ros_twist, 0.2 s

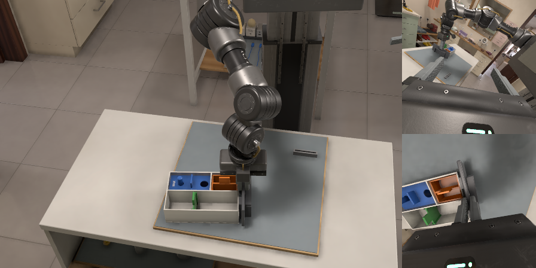R 648 -177 943, -11 0 -99, 1 100 0, 7. L 391 235 1145, 19 -98 -7, -94 -20 27, 110. Camera 1471 -172 1918, -72 -9 -69, -6 100 -6

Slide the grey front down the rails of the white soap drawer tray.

right_twist: {linear: {x: 0.001, y: 0.000, z: -0.021}, angular: {x: 0.00, y: 0.00, z: 0.00}}
right_gripper: {position: 0.000}
left_twist: {linear: {x: 0.000, y: 0.000, z: 0.000}, angular: {x: 0.00, y: 0.00, z: 0.00}}
left_gripper: {position: 0.110}
